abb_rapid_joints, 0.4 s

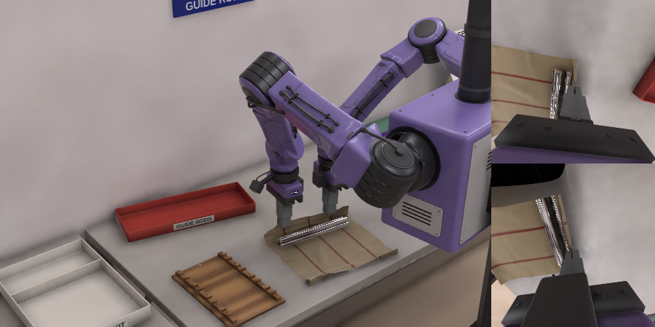R joints 104 18 52 104 -67 -63 22, 431 -51 844, 0 0 -100, 96 -28 0, 2. L joints 117 7 33 99 -46 -45 -33, 468 80 847, 1 0 -100, 96 -28 1, 2. Torso joints 781. Base. Camera -582 1209 1815, 64 -61 -46, -70 -72 -2
T_ROB_R: MoveAbsJ [103.6,18.1,51.7,103.6,-66.5,-63.4,22.3], vmax, fine, tool0;
T_ROB_R: g_MoveTo 1.6;
T_ROB_L: MoveAbsJ [117.0,6.9,33.1,98.9,-46.5,-44.9,-32.6], vmax, fine, tool0;
T_ROB_L: g_MoveTo 1.6;
Set_torso [780.6];
Set_base [0.0,0.0,0.0];

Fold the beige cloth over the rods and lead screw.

T_ROB_R: MoveAbsJ [104.2,18.2,51.7,104.1,-66.0,-63.7,22.6], vmax, fine, tool0;
T_ROB_R: g_MoveTo 0.0;
T_ROB_L: MoveAbsJ [117.7,7.0,33.1,99.5,-46.3,-45.0,-32.4], vmax, fine, tool0;
T_ROB_L: g_MoveTo 0.0;
Set_base [0.1,0.0,0.0];
